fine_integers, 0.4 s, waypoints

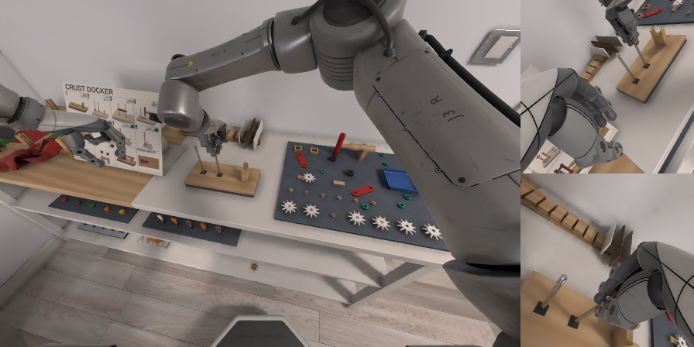R 616 156 142, 0 0 -100, 95 -32 0, 0, tips 17 43 134, 25 57 136, 7 56 135, -11 45 65. L 511 407 203, 0 0 -100, -78 62 0, 30, tips 15 -28 135, 26 -74 136, 7 -74 135, -11 -44 71. Base. Head 0 46. Camera 136 4 530, 70 0 -72, 0 -100 0
61555,15561,14174,-25546,-18274,22,0,1730,4306,13421,2550,5724,13554,705,5605,13479,-1092,4465,6526,51057,40654,20332,13628,-28303,54,2987,1473,-2756,13468,2554,-7371,13585,665,-7354,13536,-1094,-4374,7104,0,0,0,24,7970

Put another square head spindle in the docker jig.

61526,15571,14155,-25546,-18274,23,841,1628,3745,13420,2578,6403,13548,706,6389,13498,-1090,4351,7105,51047,40652,20336,13628,-28303,54,2979,1492,-2757,13470,2552,-7372,13584,663,-7355,13533,-1093,-4381,7103,9,17,2,35,7967
